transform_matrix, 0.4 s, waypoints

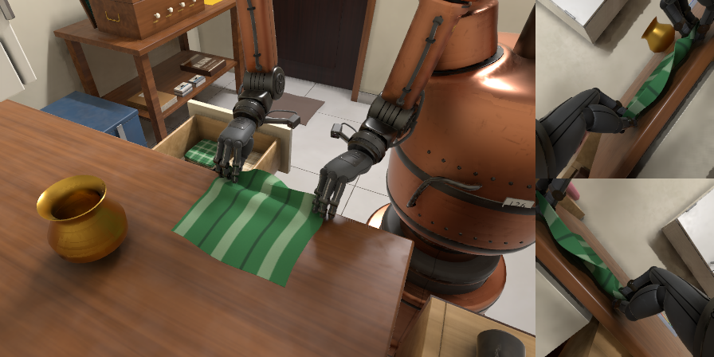R 360 -425 882, 54 5 -84, 84 7 54, 0, tips 12 29 103, 18 40 105, 3 36 104, -11 38 102. L 361 -250 882, 52 -13 -84, -82 22 -53, 0, tips 13 -34 105, 18 -43 106, 3 -42 107, -11 -38 102. Camera 763 -144 1319, -66 -34 -67, -45 89 -1
right matrix: -0.085 0.836 0.542 0.360 0.996 0.067 0.053 -0.425 0.008 0.545 -0.839 0.882; gripper: 0.000; thumb: 0.012 0.029 0.103; index: 0.018 0.040 0.105; middle: 0.003 0.036 0.104; ring: -0.011 0.038 0.102
left matrix: -0.253 -0.816 0.520 0.361 -0.967 0.220 -0.126 -0.250 -0.012 -0.535 -0.845 0.882; gripper: 0.000; thumb: 0.013 -0.034 0.105; index: 0.018 -0.043 0.106; middle: 0.003 -0.042 0.107; ring: -0.011 -0.038 0.102

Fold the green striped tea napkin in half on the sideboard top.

right matrix: -0.085 0.836 0.542 0.365 0.996 0.068 0.052 -0.425 0.006 0.545 -0.839 0.889; thumb: 0.017 0.064 0.084; index: 0.014 0.017 0.091; middle: 0.005 0.027 0.098; ring: -0.011 0.039 0.102
left matrix: -0.254 -0.815 0.520 0.367 -0.967 0.220 -0.128 -0.250 -0.010 -0.536 -0.844 0.889; thumb: 0.019 -0.075 0.078; index: 0.015 -0.018 0.092; middle: 0.005 -0.026 0.098; ring: -0.011 -0.039 0.102
